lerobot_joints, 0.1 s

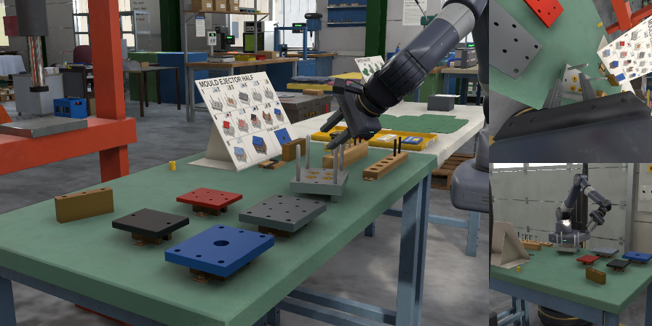R joints -72 43 75 -54 72 36, 378 440 1029, 74 -22 -64, 53 -41 74, 34. Torso joints 513. Base. Camera -66 1542 1252, 50 -83 -23, -86 -51 -1
{"j1.pos": -72.4, "j2.pos": 43.0, "j3.pos": 74.6, "j4.pos": -53.9, "j5.pos": 71.8, "j6.pos": 35.6, "grip.pos": 31, "t1.pos": 513.4, "forward.pos": 0.0, "left.pos": 0.0, "turn_left.pos": 0.0}

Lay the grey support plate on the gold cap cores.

{"j1.pos": -77.3, "j2.pos": 48.7, "j3.pos": 71.5, "j4.pos": -63.3, "j5.pos": 75.9, "j6.pos": 38.9, "grip.pos": 31, "t1.pos": 513.4, "forward.pos": 0.0, "left.pos": -0.1, "turn_left.pos": 0.0}
